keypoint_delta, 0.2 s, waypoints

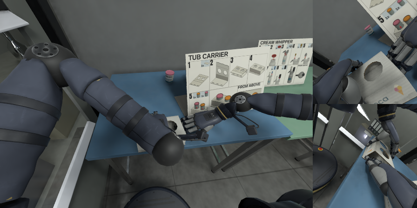R 184 461 258, -13 99 -1, -98 -13 -14, 30, tips 55 104 74, 27 144 97, 4 154 102, -18 145 97, -40 123 85. L 16 412 250, -4 98 22, 16 22 -96, 96, tips 15 23 117, 22 -111 122, 4 -107 125, -12 -104 121, -28 -106 101. Base. Camera 438, 0 71 70, 100 0 0

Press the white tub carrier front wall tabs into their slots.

R499509502495497496524503500t500500500i500500500m500476520r500500500 L500502502495496513500503486t501471508i499520505m500509501r500506501l500505503
